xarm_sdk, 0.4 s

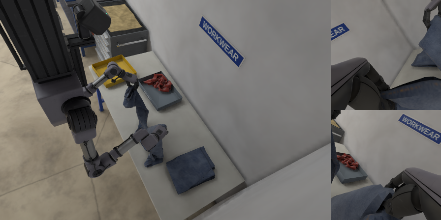R 468 -244 1195, 28 16 -95, 82 47 32, 0, tips 22 61 116, 24 82 129, 5 47 126, -13 68 122, -33 69 110. L 470 146 1227, 25 -20 -95, -75 58 -32, 2, tips 14 -32 124, 21 -49 125, 5 -49 127, -11 -46 121, -28 -48 109. Base. Camera 18 -748 2415, 39 43 -81, 86 -48 16
right.set_servo_cartesian([468.3, -244.5, 1195.4, 161.2, 0.0, 119.6])
right.set_gripper_position(0)
right.move_thumb(22.5, 60.7, 115.6)
right.move_index(23.6, 81.9, 128.9)
right.move_middle(5.0, 47.5, 125.8)
right.move_ring(-12.7, 68.3, 121.8)
right.move_little(-32.7, 69.4, 109.7)
left.set_servo_cartesian([470.3, 145.9, 1226.9, -161.2, -0.1, -127.9])
left.set_gripper_position(20)
left.move_thumb(14.3, -32.1, 124.5)
left.move_index(20.6, -49.3, 125.3)
left.move_middle(5.0, -49.4, 126.8)
left.move_ring(-10.7, -45.8, 121.0)
left.move_little(-28.2, -47.9, 109.4)
base.move(0.0, 0.0, 0.0)

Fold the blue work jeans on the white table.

right.set_servo_cartesian([446.4, -244.3, 1140.8, 163.9, 0.0, 119.7])
right.move_thumb(19.9, 70.7, 109.1)
right.move_index(23.9, 79.8, 128.6)
right.move_middle(5.0, 36.0, 119.3)
right.move_ring(-12.8, 68.3, 121.8)
right.move_little(-32.4, 69.5, 109.7)
left.set_servo_cartesian([447.7, 146.4, 1167.9, -163.6, 0.2, -129.0])
left.set_gripper_position(0)
left.move_thumb(19.5, -71.0, 105.8)
left.move_index(18.5, -28.0, 115.0)
left.move_middle(5.0, -36.1, 119.2)
left.move_ring(-10.8, -42.0, 119.1)
left.move_little(-28.4, -48.6, 109.4)
